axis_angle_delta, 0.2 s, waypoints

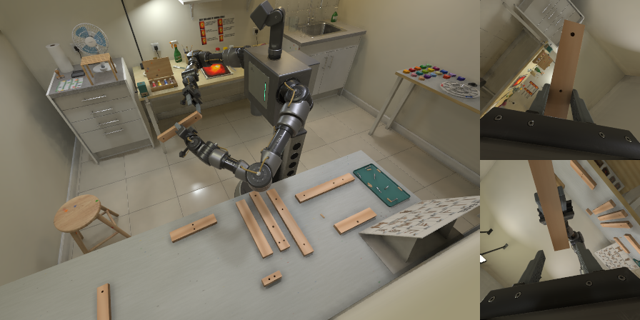R 465 -56 361, 19 98 -11, -51 0 -86, 60. L 563 -4 302, 19 -98 -11, 51 0 86, 39. Base. Camera 627 916 975, -27 -64 -73, -91 40 -2

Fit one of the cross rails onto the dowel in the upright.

right position: 0.1 0.0 -0.1; rotation: -0.62 0.64 -0.45 0.2
left position: 0.0 0.1 0.0; rotation: 0.94 -0.30 -0.15 0.5; gripper: 0.0
base: -4.4 0.0 0.2
